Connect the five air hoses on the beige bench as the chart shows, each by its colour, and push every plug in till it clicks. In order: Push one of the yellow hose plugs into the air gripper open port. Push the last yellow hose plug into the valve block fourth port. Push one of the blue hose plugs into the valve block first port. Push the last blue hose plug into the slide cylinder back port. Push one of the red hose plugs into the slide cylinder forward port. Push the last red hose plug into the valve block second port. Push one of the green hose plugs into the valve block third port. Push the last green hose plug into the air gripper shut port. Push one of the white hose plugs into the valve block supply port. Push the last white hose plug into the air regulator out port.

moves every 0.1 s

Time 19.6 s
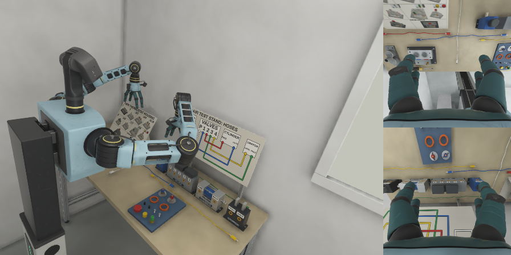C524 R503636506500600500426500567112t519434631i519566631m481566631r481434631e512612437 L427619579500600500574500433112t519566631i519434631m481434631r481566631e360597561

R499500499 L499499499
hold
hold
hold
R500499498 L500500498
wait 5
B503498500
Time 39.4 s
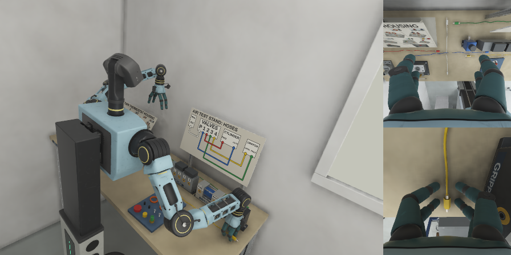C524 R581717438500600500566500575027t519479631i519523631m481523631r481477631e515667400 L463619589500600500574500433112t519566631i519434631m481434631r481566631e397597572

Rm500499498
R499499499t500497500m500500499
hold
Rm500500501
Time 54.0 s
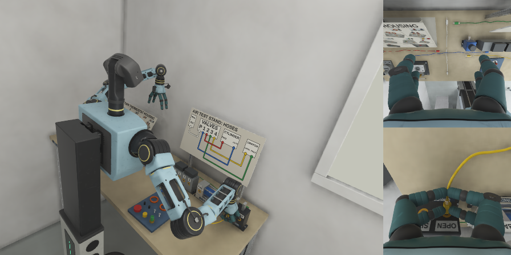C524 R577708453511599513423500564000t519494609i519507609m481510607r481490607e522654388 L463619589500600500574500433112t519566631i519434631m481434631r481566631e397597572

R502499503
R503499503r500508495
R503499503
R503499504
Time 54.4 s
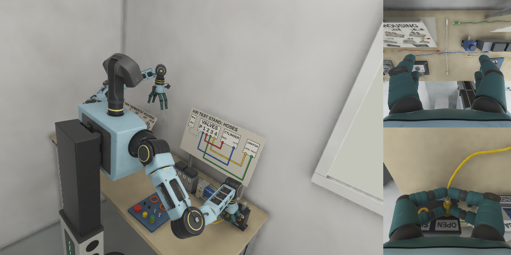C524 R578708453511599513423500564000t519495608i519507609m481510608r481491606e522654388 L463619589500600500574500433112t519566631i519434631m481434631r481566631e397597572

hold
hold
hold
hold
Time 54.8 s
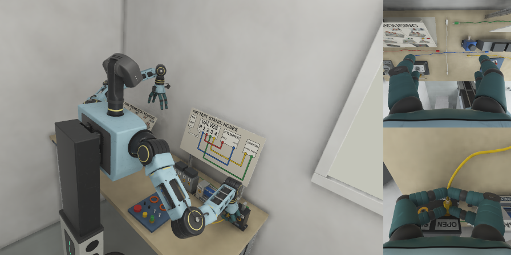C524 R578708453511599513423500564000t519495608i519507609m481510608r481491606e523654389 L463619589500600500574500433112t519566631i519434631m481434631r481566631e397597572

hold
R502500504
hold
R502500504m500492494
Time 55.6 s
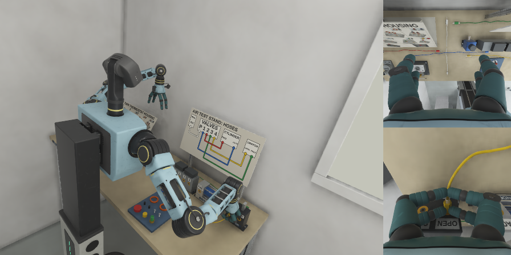C524 R579708454511599513423500564000t519495608i519507609m481510607r481491606e523654389 L463619589500600500574500433112t519566631i519434631m481434631r481566631e397597572

hold
hold
R502499504
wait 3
R501499503
R500499502
R499499501
R498499500
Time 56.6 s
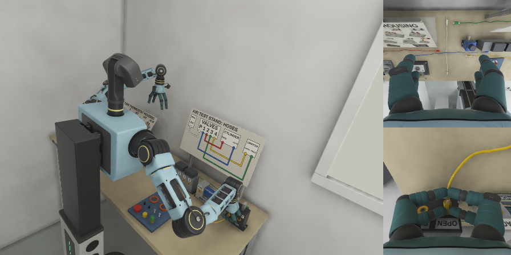C524 R579708454511599513423501564000t519495608i519507609m481510608r481491606e523654389 L463619589500600500574500433112t519566631i519434631m481434631r481566631e397597572

R497500499
R496500498
hold
hold
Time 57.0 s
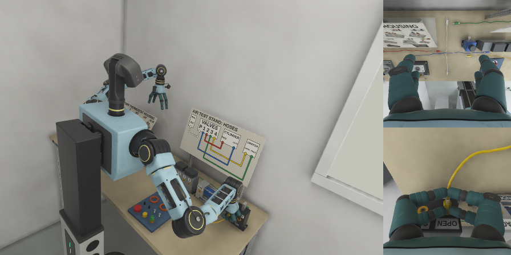C524 R579708454511599513423501564000t519495608i519507609m481510608r481491606e523654389 L464619589500600500574500433112t519566631i519434631m481434631r481566631e397597572

hold
hold
R496500498
R496500497
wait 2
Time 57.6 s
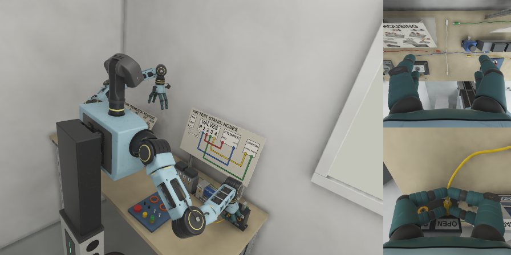C524 R578708454511599513423500564000t519495608i519507609m481510608r481491606e522654388 L464619589500600500574500433112t519566631i519434631m481434631r481566631e396597572

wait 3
Rt500505496i500491493m500493494r500505497
Rt500498499i500499497m500499498r500499500
Rt500490500i500509500m500506500r500492502
Rt500490500i500512500m500509501r500490503
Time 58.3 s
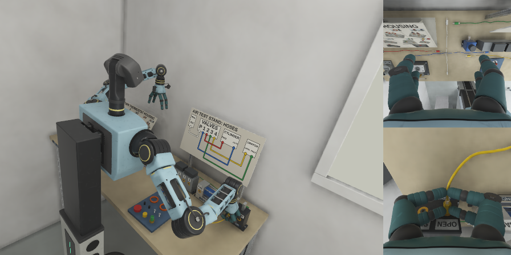C524 R578708453511599513423500564002t519491608i519509608m481511607r481490606e522654388 L464619589500600500574500433112t519566631i519434631m481434631r481566631e396597572

Rt500489501i500512501m500509502r500490504
Rt500494501i500507501m500505501r500495502
Ri500502500
hold
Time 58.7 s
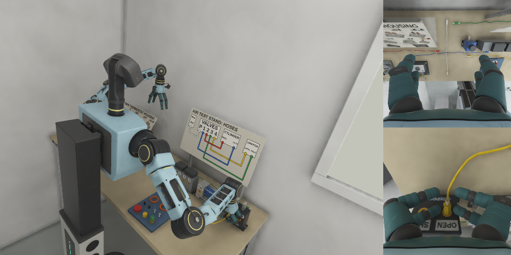C524 R578708453511599513423500564022t519481609i519519609m481519609r481481609e522654388 L464619589500600500574500433112t519566631i519434631m481434631r481566631e396597572

hold
hold
R497489498
R493478496500499500500
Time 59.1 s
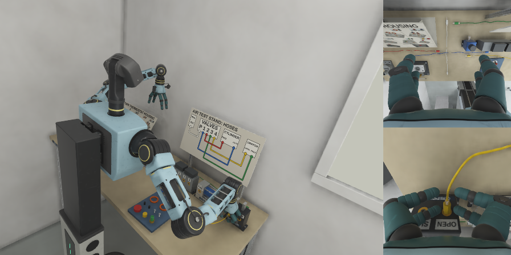C524 R578707453511599513423500564022t519481609i519519609m481519609r481481609e522654388 L463619589500600500574500433112t519566631i519434631m481434631r481566631e396597572

R480468493498497502500
R465464493496494503500
R450467498495491504500
R442473505494488504500e497497494
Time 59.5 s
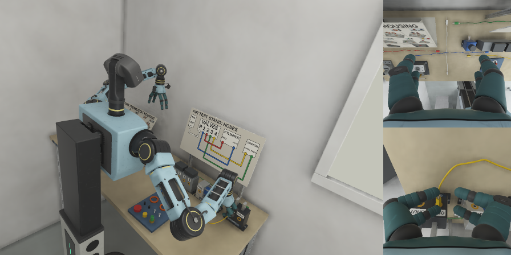C524 R568697452508599510420501559022t519481609i519519609m481519609r481481609e521651384 L464619589500600500574500433112t519566631i519434631m481434631r481566631e396597572

R440481515494484504500
R442488524495480503500
R444492530496477502500
R444494535497475502500e522496520
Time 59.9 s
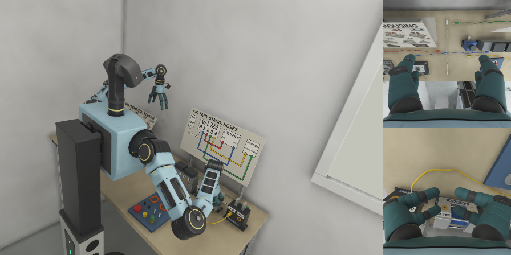C524 R550693460505600506409502542022t519481609i519519609m481519609r481481609e522651384 L463619589500600500574500433112t519566631i519434631m481434631r481566631e397597572

R444495537497474502500e525498527
R443496539497474502500e526501536
R443497540497474502500e525504544
R443497541497474502500e524506551
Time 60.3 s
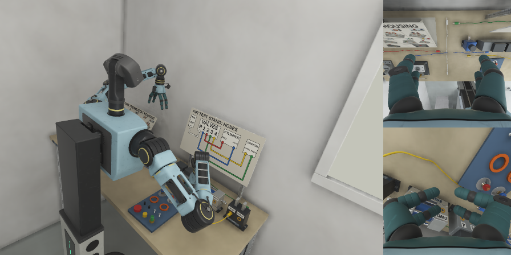C524 R534692472502600503401501516022t519481609i519519609m481519609r481481609e530651394 L463619589500600500574500433112t519566631i519434631m481434631r481566631e396597572

R444497542498474501500e522506556
R445498542498474501500e519504561
R447499543498474501500e516501564
R448500543499474501500e513497567
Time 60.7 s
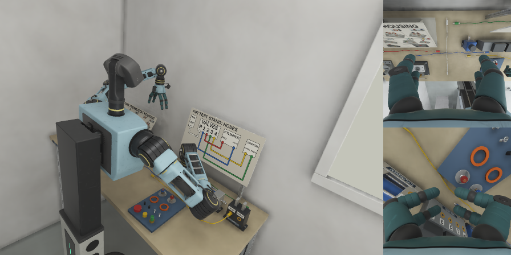C524 R518692486501600500401501489022t519481609i519519609m481519609r481481609e537653411 L463619589500600500574500433112t519566631i519434631m481434631r481566631e396597572

R449502544499474501500e508496568
R449505545500474501500e503495569
R448508546500474501500
R449510546501474500500
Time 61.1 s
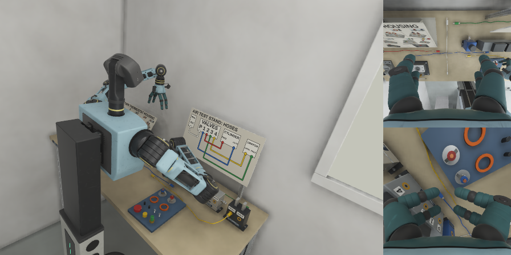C524 R503694500500600499407500463022t519481609i519519609m481519609r481481609e539652432 L463619589500600500574500433112t519566631i519434631m481434631r481566631e396597572

R450513546501474500500
R452515545501474500500
R455518543501474500500
R459521541501474500500
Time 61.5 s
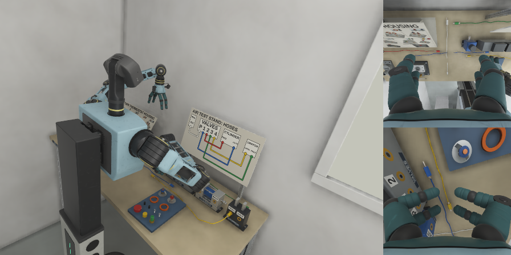C524 R489698515500600499421499439022t519481609i519519609m481519609r481481609e532654451 L463619589500600500574500433112t519566631i519434631m481434631r481566631e396597572

R463529539501478500500
R468537536502483500500
R475539530502488500500
R482535522502492500500
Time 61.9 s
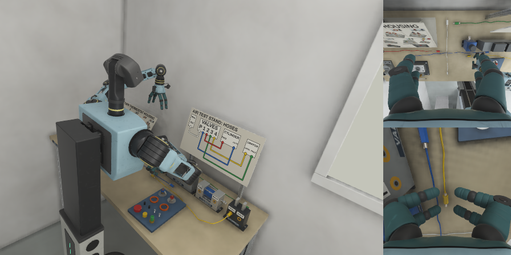C524 R480709526500600498433499426022t519481609i519519609m481519609r481481609e523655462 L463619590500600500574500433112t519566631i519434631m481434631r481566631e396597572

R490524513
hold
hold
R500502500
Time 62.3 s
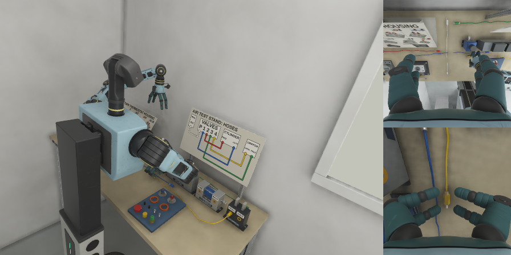C524 R478714529500600500435500424022t519481609i519519609m481519609r481481609e519656465 L463619589500600500574500433112t519566631i519434631m481434631r481566631e396597572

hold
hold
R500505499
R500510498
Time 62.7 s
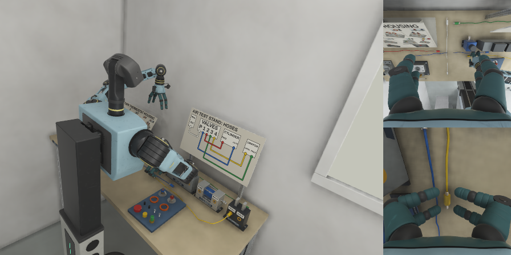C524 R478715529500600500435500424022t519481609i519519609m481519609r481481609e519656465 L463619590500600500574500433112t519566631i519434631m481434631r481566631e396597572

R500515498
R500518498
R500519498
R500518498
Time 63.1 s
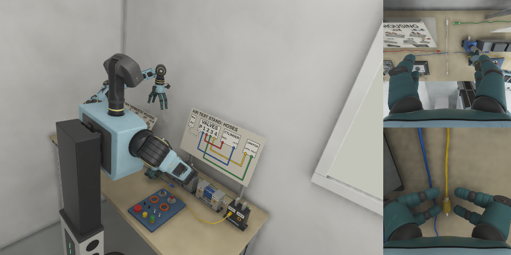C524 R478720529500600500435500424022t519481609i519519609m481519609r481481609e518657464 L463619590500600500574500433112t519566631i519434631m481434631r481566631e396597572

R500512499
hold
R500502499
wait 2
Rt500505500i500495500m500495500r500505500
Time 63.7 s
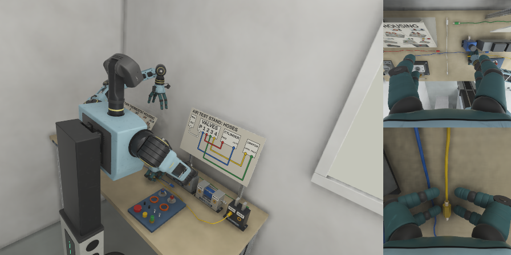C524 R478722529500600500435500424022t519481609i519519609m481519609r481481609e517658464 L463619589500600500574500433112t519566631i519434631m481434631r481566631e396597572

hold
Rt500505500i500495500r500505500
R500501498t500505500i500495500m500496500r500505500
Rt500505501i500496501m500498501r500500501
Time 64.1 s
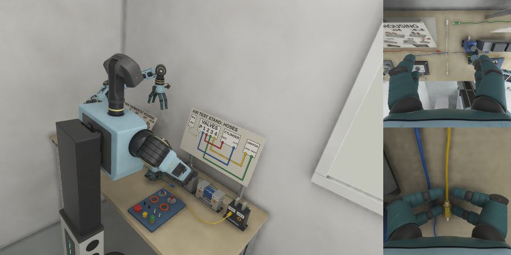C524 R478722529500600500435500424010t519487609i519513609m481514608r481486609e517658464 L463619590500600500574500433112t519566631i519434631m481434631r481566631e396597572

Rt500505500i500496500m500501500
Rt500505500i500495500m500501500r500499500
Rt500505500i500495500
Rt500505500i500495500
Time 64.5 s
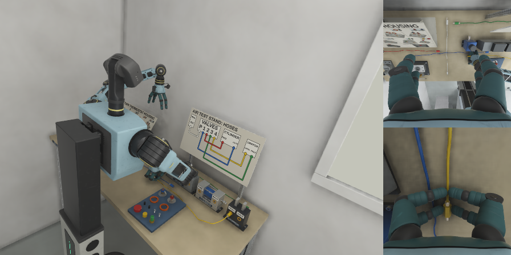C524 R478722529500600500435500424000t519493609i519509609m481515609r481486609e517658464 L463619589500600500574500433112t519566631i519434631m481434631r481566631e396597572

R500499498t500501500i500499500
R500496498t500502498i500497498m500497499r500503499
R501492498i500495497m500495498r500505498
R501488499t500503498
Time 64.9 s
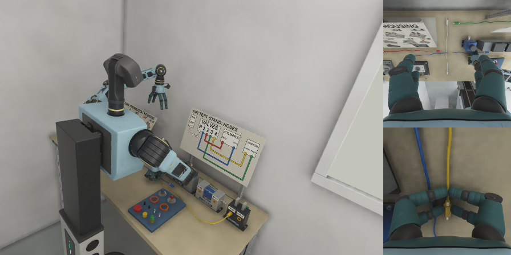C524 R478722529500600500435500424000t519494609i519509609m481513608r481487608e518658464 L463619590500600500574500433112t519566631i519434631m481434631r481566631e396597572

R501486499t500503498
R500486499i500495497
R500486499
R500487499t500504498r500501500
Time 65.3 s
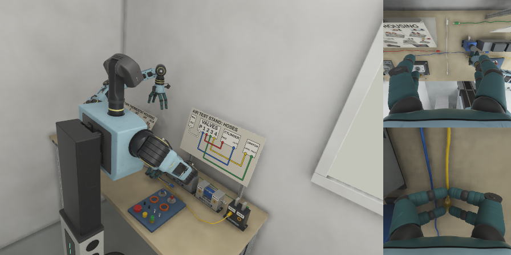C524 R478717529500600500435500424000t519494609i519508609m481510607r481490607e519657464 L463619589500600500574500433112t519566631i519434631m481434631r481566631e396597572

R500489498
Rm500499500
R500496498
Ri500494497r500501500
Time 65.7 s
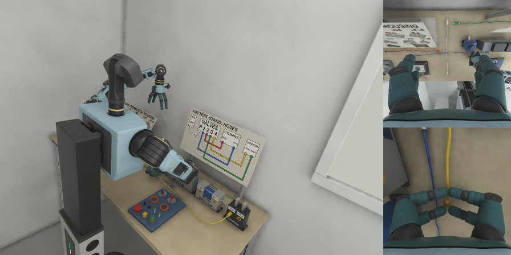C524 R478715529500600500435500424000t519494610i519508610m481510607r481491607e519656464 L463619590500600500574500433112t519566631i519434631m481434631r481566631e396597572

hold
hold
Rt500504497m500499500
hold
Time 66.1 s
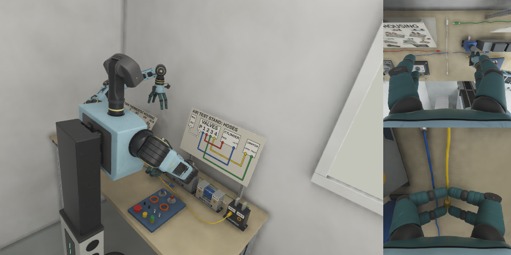C524 R478715529500600500435500424000t519494610i519508610m481509607r481492607e519656464 L463619590500600500574500433112t519566631i519434631m481434631r481566631e396597572

R501500498
hold
hold
hold
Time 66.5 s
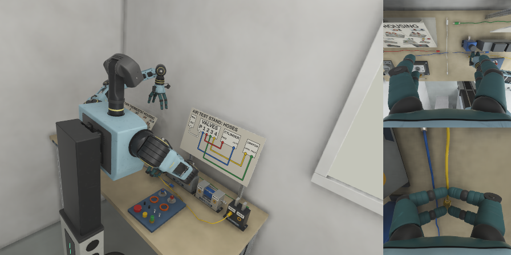C524 R478715528500600500435500424000t519494610i519508610m481509607r481492607e519656464 L463619590500600500574500433112t519566631i519434631m481434631r481566631e396597572

hold
Lt500488500i500512500m500512500r500488500
hold
Lt500489500i500511500m500511500r500489500
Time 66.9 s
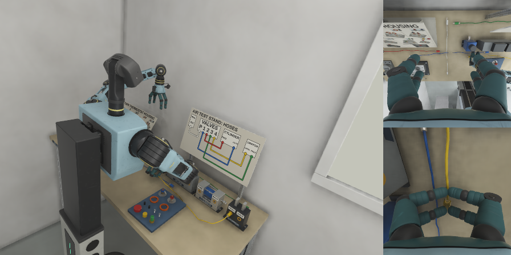C524 R478715528500600500435500424000t519494610i519508610m481509607r481492607e519656464 L463619590500600500574500433095t519555631i519444631m481444631r481556631e396597572

Lt500489499i500510499m500510499r500489499
Lt500489500i500511500m500511500r500489500
Lt500489500i500511500m500511500r500489500
Lt500488500i500512500m500512500r500488500
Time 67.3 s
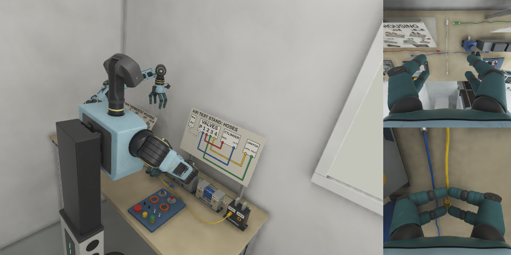C524 R478715528500600500435500424000t519494610i519508610m481509607r481492607e519656464 L463619590500600500574500433070t519542631i519456631m481456631r481544631e396597572

Lt500488500i500511500m500511500r500488500
Lt500488500i500511500m500511500r500489500
Lt500488500i500512500m500512500r500488500
Lt500488500i500512500m500512500r500488500
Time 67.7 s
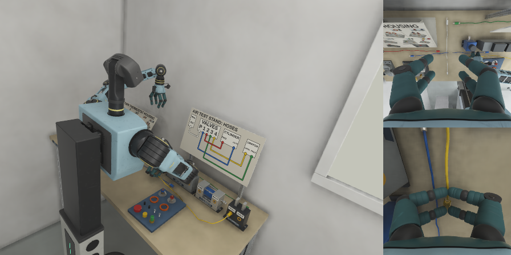C524 R478715528500600500435500424000t519494610i519508610m481509607r481492607e519656464 L463619590500600500574500433042t519527631i519469631m481469631r481530631e396597572

Lt500488500i500512500m500512500r500488500
Lt500495500i500512500m500512500r500489500
Lt500496500i500506500m500506500r500494500
Li500502499m500502499r500498499
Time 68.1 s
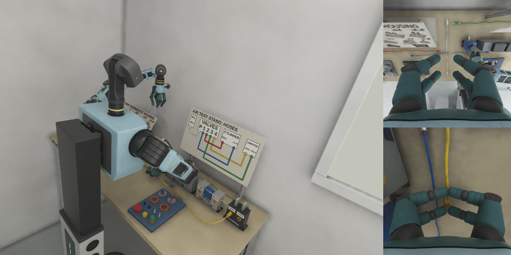C524 R478715528500600500435500424000t519494610i519508610m481509607r481492607e519656464 L463619590500600500574500433022t519518631i519480631m481480631r481519631e396597572

Lt500494498i500507497m500507497r500493497
Lt500499500i500502500m500502500r500498500
Lt500501500
Li500499501m500499501
hold
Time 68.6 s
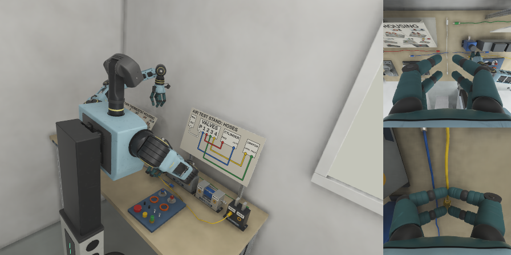C524 R478715528500600500435500424000t519494610i519508610m481509607r481492607e519656464 L463619590500600500574500433018t519517631i519483631m481483631r481517631e396597572

hold
hold
hold
L500498496
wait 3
